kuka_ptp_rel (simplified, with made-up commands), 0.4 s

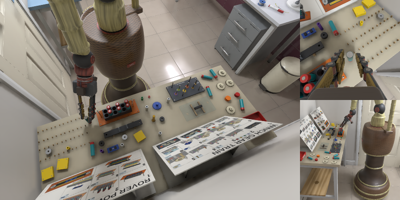R joints 45 15 40 118 0 -30 0, 401 -369 60, 42 -42 -80, -71 -71 0, 31. Torso joints 249. Base. Camera 812 -298 774, -38 29 -88, 57 82 2

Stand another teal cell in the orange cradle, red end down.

PTP_REL {A1 -0.04, A2 5.10, A3 -10.69, A4 -7.20, A5 -0.41, A6 32.93, A7 0.62}
SET_torso({t1 -1.7})
